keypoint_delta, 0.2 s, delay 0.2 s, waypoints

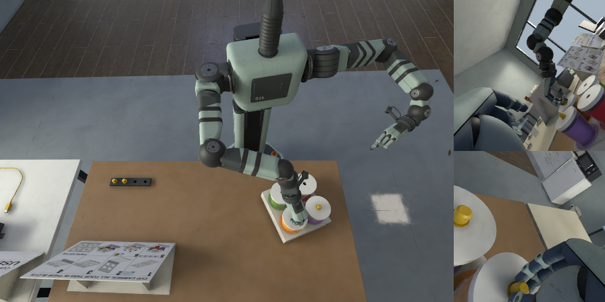R 217 942 231, -1 100 -1, 44 0 -90, 8, tips 11 27 104, 18 48 105, 3 47 104, -11 43 102. L 532 849 474, -50 78 -38, 62 63 48, 61, tips 13 11 103, 13 -89 104, 6 -36 62, -8 -34 56. Base. Camera 1106, -4 87 48, 100 5 0

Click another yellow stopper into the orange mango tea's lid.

R499496499505500495498501509t503515496i499491496m501497499r500501500 L501500498497497501502504504t501499500m500500500r500500500 B500500500
